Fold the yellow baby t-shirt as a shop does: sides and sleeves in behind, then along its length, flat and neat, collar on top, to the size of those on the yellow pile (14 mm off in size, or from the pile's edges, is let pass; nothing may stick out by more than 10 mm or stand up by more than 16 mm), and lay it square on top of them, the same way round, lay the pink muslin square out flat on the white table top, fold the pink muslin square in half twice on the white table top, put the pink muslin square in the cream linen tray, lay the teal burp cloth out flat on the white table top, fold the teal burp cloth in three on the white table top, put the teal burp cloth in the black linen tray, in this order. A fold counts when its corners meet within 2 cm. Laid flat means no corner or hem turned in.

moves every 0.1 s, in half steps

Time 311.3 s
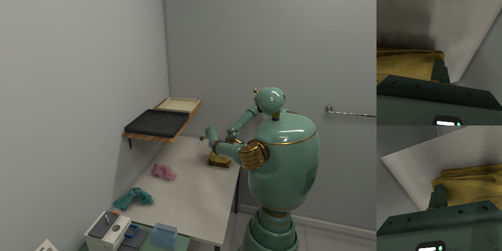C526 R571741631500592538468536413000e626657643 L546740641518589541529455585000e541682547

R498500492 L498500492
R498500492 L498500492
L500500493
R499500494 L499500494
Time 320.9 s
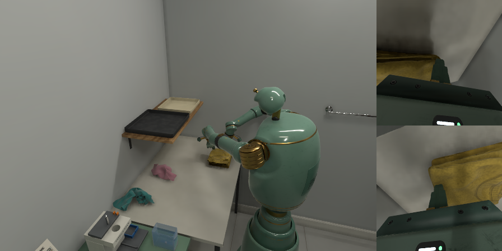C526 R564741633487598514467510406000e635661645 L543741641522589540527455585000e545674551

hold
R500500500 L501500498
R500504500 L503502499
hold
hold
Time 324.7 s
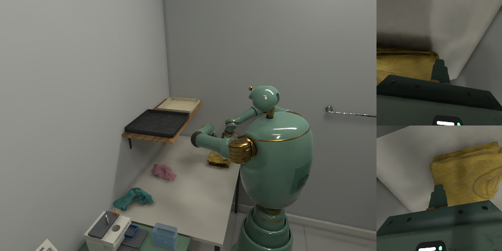C526 R563736634488598514468510406000e636659646 L543736641522589539527456585000e510670552

L500500500496500502500
R501500498499500502500 L501500498491500503500
R503500499496500502500 L501502498485502505500
R503502499496500502500 L499502497485502505500
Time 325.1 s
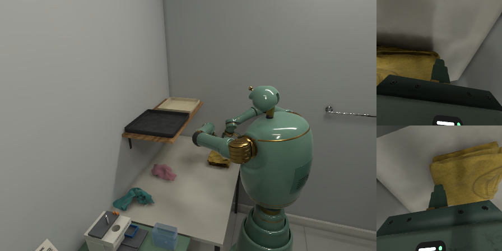C526 R563736633487598513468508406000e636659646 L543736641521592533528462588000e513669555

R502502501498500503500 L501502498484502506500
R500500500498500503500 L501502498482500505500
R502500501 L501502498482500505500
R502502501497500501500 L501502498485502505500
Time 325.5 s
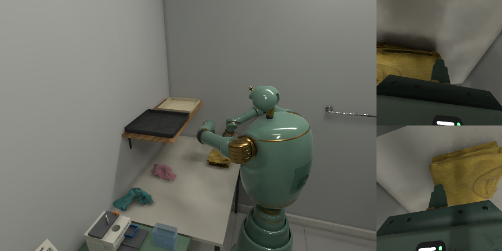C526 R564736634485598511468506406000e638660646 L543737641517596522530474592000e520669559

R501504498497500501500 L502502497490502505500
L502502497493500503500
R501504498 L498502499
R500506500 L500504500
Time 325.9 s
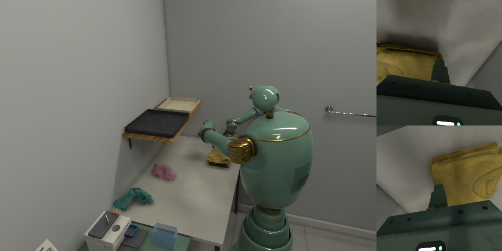C526 R564737634485598510468505405000e638661646 L543737641515597516531480593000e525669562

R500510500 L500508500
R501512498 L501512498
R501514498 L500512500
R500512500 L500512500
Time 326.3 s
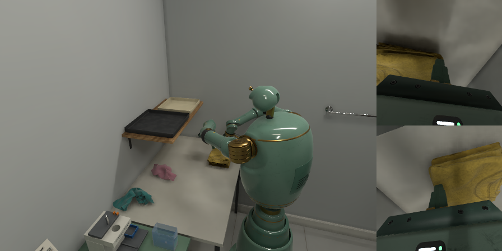C526 R564740634485598510468505405000e638662646 L543740641515598516532480593000e526670562

R500508500 L500510500
R500506500 L501508498
hold
hold
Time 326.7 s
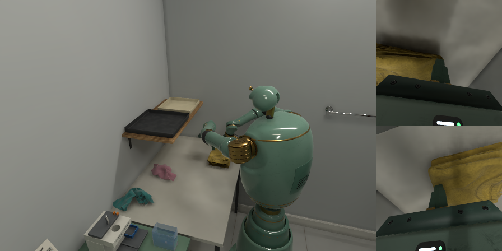C526 R564742634485598510468505405000e638663646 L543742641515597516531480593000e526671562

R501500498
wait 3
R500502500 L500502500
hold
R500504500 L502504501
L502504501
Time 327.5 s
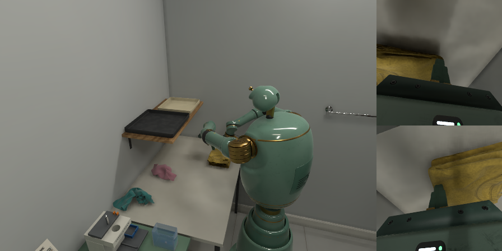C526 R564742634485598510468505405000e638663646 L543742641515597516531480593000e527672562

R500504500 L502504501
R498504499 L500504500
R498506499 L500506500
R500506500
hold
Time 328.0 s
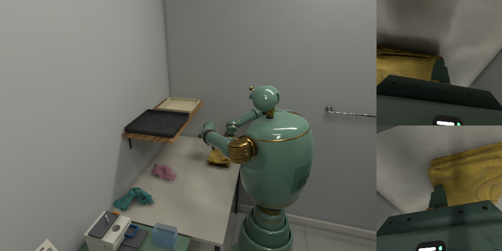C526 R564742634485598510468505405000e637664646 L543742641515597516532480593000e528672562

R500506500 L502506501
hold
hold
hold
R500500500499500502500 L503500499
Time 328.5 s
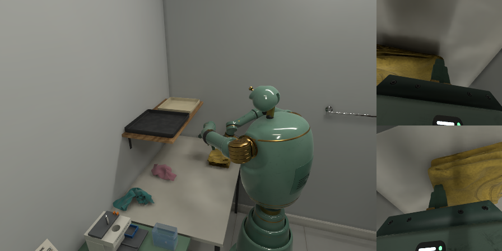C526 R564742634485598510468505405000e637664646 L543742641515597516532480593000e528672562

R500496500 L503494499
R503490499 L503490499
R504484498 L504484498
R504482498 L504480498
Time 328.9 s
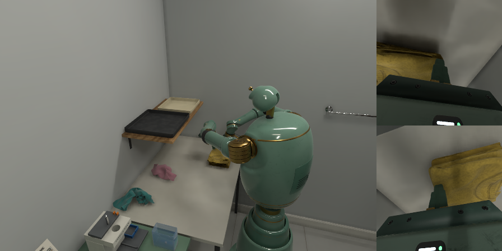C526 R564740634484598510468504405000e639663646 L544740641515597516531480593000e526671562

R504482498 L504482498499500502500
R504486498 L506486499
R507490497 L508490498
R510494495 L512494496
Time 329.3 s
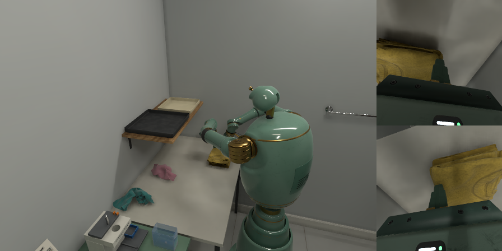C526 R565737633484598510468504405000e640661646 L545737640515598516532481593000e526669562

R517498492 L517498492
R524500489 L525500490
R528500490 L528500490
R525498490 L527500491
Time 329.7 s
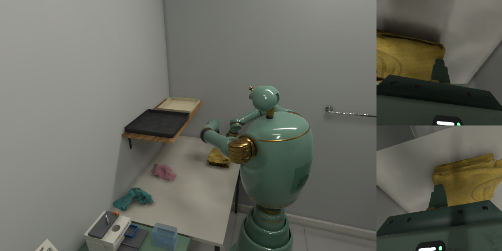C526 R570737631484598510468504405000e644661647 L550737639514598516532480593000e524669562

R521500490 L522500492
R513504494 L513504494
R509510497 L508508495
R504516498 L505514496
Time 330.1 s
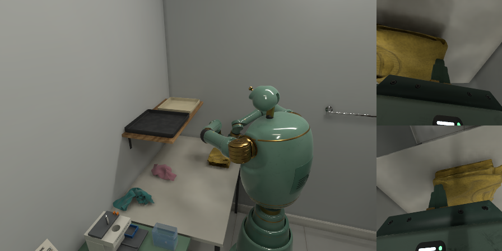C526 R573739630484598510468504405000e646661647 L553739638515598516532480593000e524669561

R504520498 L504518498
R504518498 L501518498
R503514499 L501516498
R501508498
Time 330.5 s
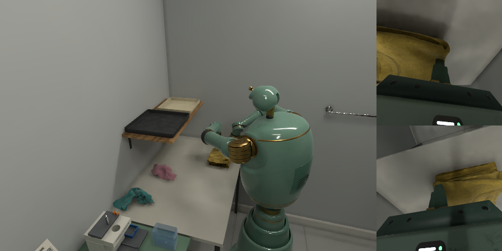C526 R573742630484598510468504405000e646663647 L553742638515598516532480593000e525671561

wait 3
L498504499
R500504500
R500506500 L500506500
hold
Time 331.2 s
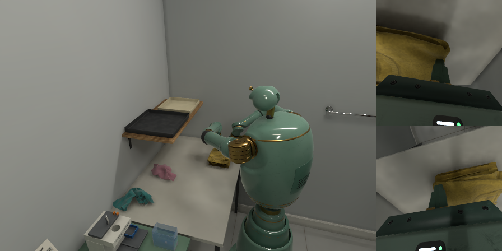C526 R573742630484598510468504405000e646663647 L553742638515598516532480593000e525671561

hold
hold
R500506500 L501506498
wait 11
R499500497 L498500499
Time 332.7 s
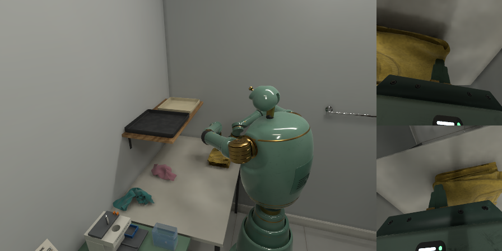C526 R573742630484598510468504405000e646663647 L553742638514598516532480593000e525671561

R499494497498500499500 L497494498497500501500
R498488496 L497488498
R499480494498500496500 L495480497496500502500
R499476494 L494478494496498502500
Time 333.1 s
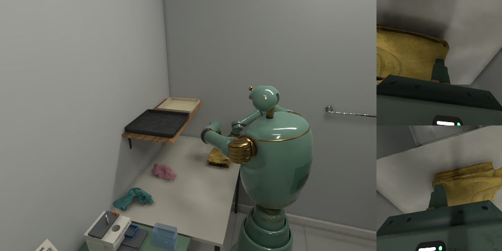C526 R573739629486599509468504405000e645662647 L552739637513598514532483593000e525670562

R499478494498500496500 L494480494496500502500
R499484494 L493486496496500502500
R497490493497500498514 L493490496493500503514
R497494491497498498507 L490494493493500503507
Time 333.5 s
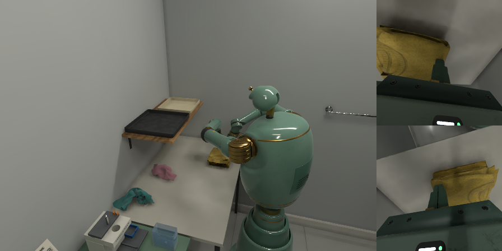C526 R572736628488599507468502405013e644660647 L551737636511599510532487594000e525668562

R499498487496500495509 L487498491493500503509
R498500482497500493500 L480500487492500505500
R492500478496500495509 L476500485491500506513
R492500476494500494500 L473498483491500506500
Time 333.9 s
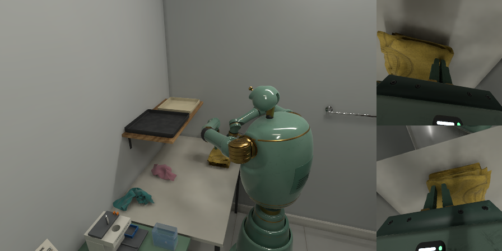C526 R571736625491600504468501405013e641659647 L546737634508600504532493594013e525667562

R494500477494500494505 L473498483491500506514
R494500477496498495500 L475500484492500505500
R494500480496498495504 L476500485492500505504
R496498483498500496500 L483500486
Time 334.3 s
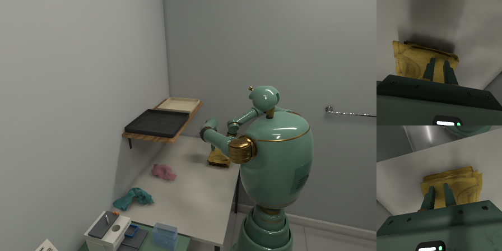C526 R570736620495600501469499405022e637660646 L541737630505600499532500595021e524667562

R497498486 L488500490496500502500
R498502489 L491502492
R499508494 L493506496
R499514497 L497512498
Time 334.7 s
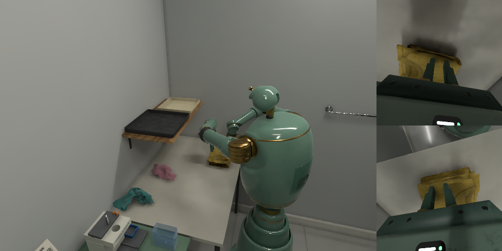C526 R569737618496600501469499405022e635660646 L539738629504600498532501595021e523667561

R499516497 L497516498
R499518497 L497518498
R502518497 L497520498
R502516497 L499518497
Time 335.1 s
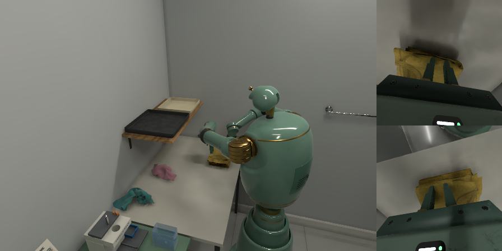C526 R569741618496600501469499405022e634662645 L538742629504600497532501595021e524670561

R501514498 L501512498
L500506500
hold
R501504498498500499500 L498504499
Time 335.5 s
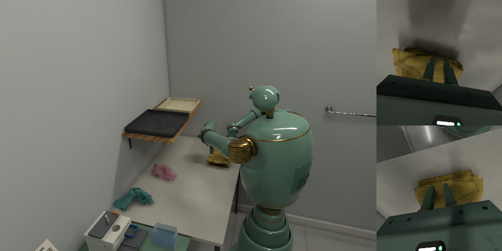C526 R569742618496600501469499405022e634663645 L538742629504600498532501595021e524670561

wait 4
L498506499
R500506500
hold
L500506500
hold
hold
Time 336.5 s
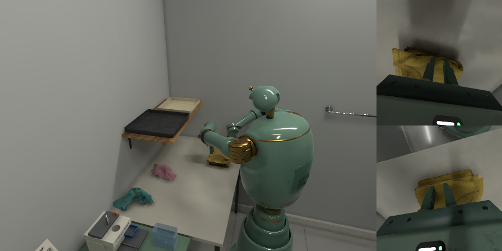C526 R569742618496600500468499405022e634663645 L538743629504600498532501595021e524671561

L498508499
R501506498
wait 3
R501498498 L499498497
R499490497 L499490497
R499482494 L498482496
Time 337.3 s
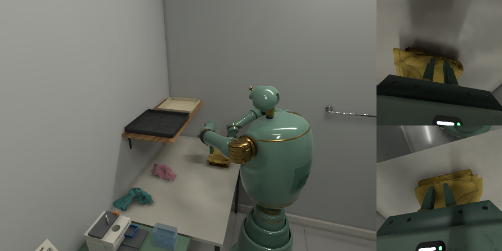C526 R569742618496600500468499405022e634663645 L538742629504600497532501595021e523670561

R500474493 L499474494
R500472493 L499470494
R497474493 L502474494500502500500
R497480493 L500480493
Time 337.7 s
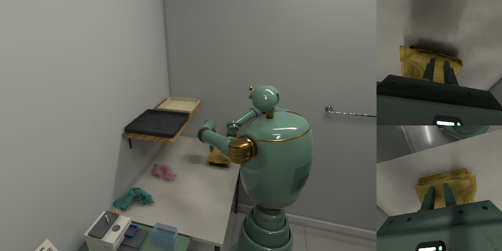C526 R569736616496600500469499405022e634660645 L538736628504600498533501594021e520667560

R498486492 L497486493
R496492488 L497492491
R492498483 L496498483
R489500476 L494500477
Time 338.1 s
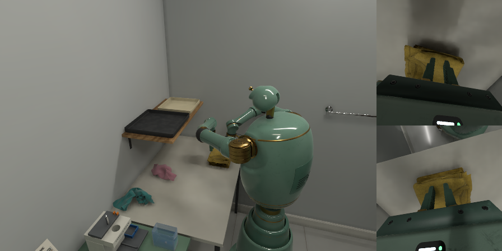C526 R568734615496600500469499405022e632659645 L537734626504600498533501594021e517666558

R490500472 L493500474
R489498469 L491498473
R489500469 L493498474
R490500475 L495500478
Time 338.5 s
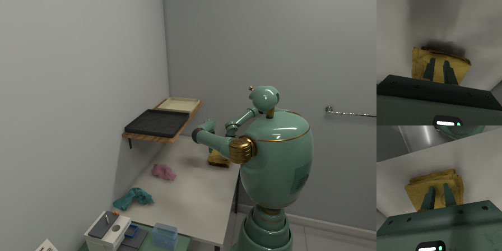C526 R565734608496600500468499405022e627660644 L536734620504600498533501594021e511665554

R495500482 L496500483499500502500
R498504489502500501500 L498504489
R500510493 L500508493
R500516496 L499516494
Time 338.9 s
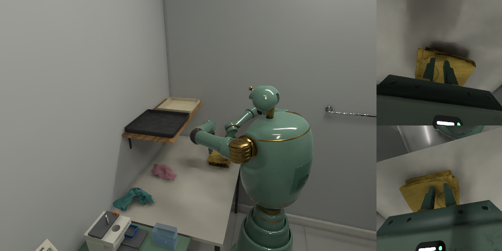C526 R564736605496600501469499405022e625660643 L535736618503600498533501594021e509665553

R499520497 L499520497
R499522497 L499524497
R499524497 L501524498
R499520497 L501520498
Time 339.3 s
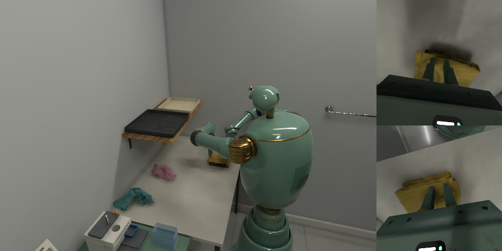C526 R564740605496600501468499405022e624663642 L535740617503600497533501594021e509668552

R501514498 L501514498
R501508498 L501508498e502498501
hold
hold
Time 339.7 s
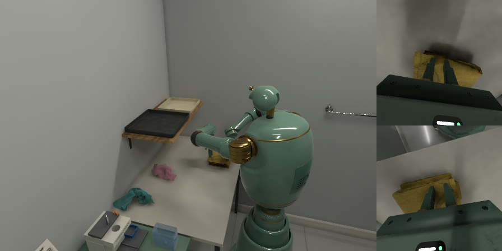C526 R564742605496600501469500405022e623664642 L535742617503600498533501594021e510668553

hold
L500502500
R501504498 L500504500
hold
L500506500
R502506501
hold
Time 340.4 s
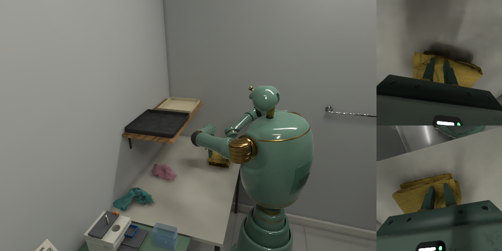C526 R564742605496600501469500405022e623665642 L535743617503600498533501594021e510669553

L499506497
hold
R501506498
L500506500
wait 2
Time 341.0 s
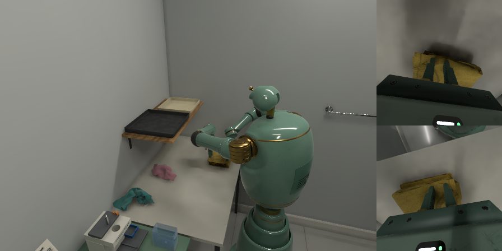C526 R564743605495600501469500405022e623665642 L535743617503600498533501594021e510669553

R501500498 L499500497
R501494498 L499494497
R501488498498500499500 L499488497
R501482498 L499482497
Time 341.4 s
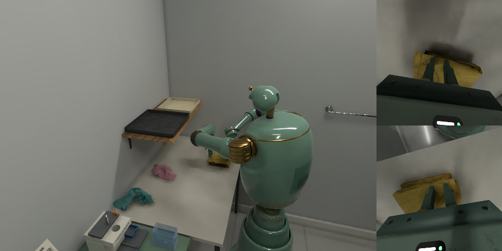C526 R564741604496600501469499405022e623664642 L535741617503600498533501594021e509668552

R499478497 L499478497
R499476497 L499478497
R499478497499502497500 L499478497
R499480497499502497496 L499478497500502500495
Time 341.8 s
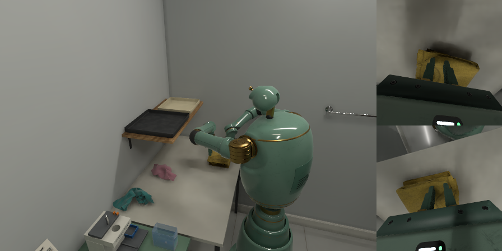C526 R564737604497600500468499405022e623661642 L535737616503600498533501594021e508665552

R498480496 L499480494501500498497
R499478494503500499497 L498480492501500498493
R497478493504500500500 L498480489504500498500
R497480493507500500496 L496478488506500499489
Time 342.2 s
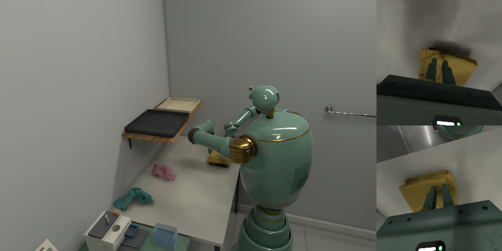C526 R564733603497600502468501405015e622658642 L534733615504600498533500594014e505663550

R497480491507500500500 L494478487507500497500
R495478490508500498500 L495478485507500497500
R495478490510500499500 L494480484507500497500
R496480488510500499496 L494480484509500497496
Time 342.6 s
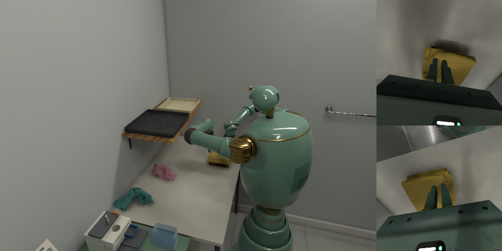C526 R562728601498600508468507406011e618654640 L533728612506600504533494594010e500660545

R495482490507500500500 L494482484508500498500
R495484490506500499495 L498484484507500497495
R497488493506500499500 L498486489
R499490494504500500500 L498490492504500498500
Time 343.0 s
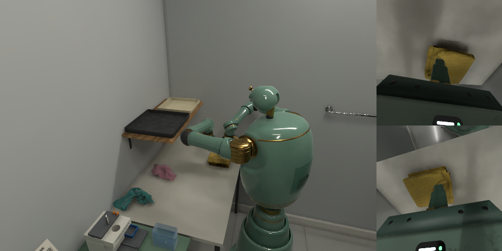C526 R562725600498599513468511406000e614650638 L532725609507599510533489594000e495659540

R499494497 L499494494
hold
hold
hold
